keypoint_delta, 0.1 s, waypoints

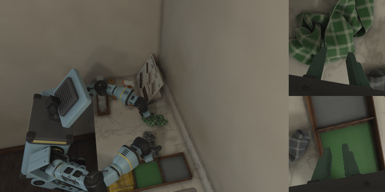R 60 1243 667, 33 94 7, 22 0 -98, 20. L 46 1329 1069, 32 94 11, 37 -2 -93, 36. Base. Camera 1396, 1 71 70, 100 -1 0

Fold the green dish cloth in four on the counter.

R501500500498501500498501500 L510497524517492503531490496 B500500500
